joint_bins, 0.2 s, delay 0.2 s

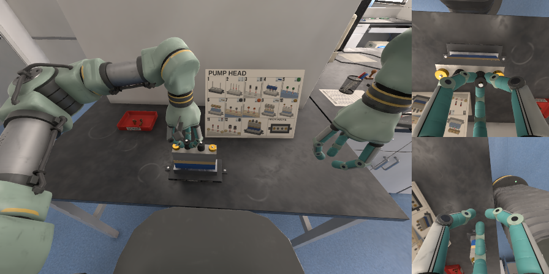R joints 111 62 -81 128 -114 133 60, 346 -290 1039, 0 0 -100, -77 64 0, 21, tips 0 -18 147, 16 10 146, -16 9 147. L joints 98 26 -81 112 -122 123 166, 427 80 982, 0 0 -100, -53 85 0, 15, tips 0 17 146, 14 -7 146, -12 -8 145. Torso joints 295. Base. Head 3 45. Camera 107 3 1332, 70 4 -71, 5 -100 0

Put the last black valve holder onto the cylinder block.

128 128 128 128 128 128 128 37 128 128 128 128 128 128 128 128 128 128 128 128 128 128 128 128 1 128 128 128 128 128 128 128 128 128 128 128 128 128 128 128
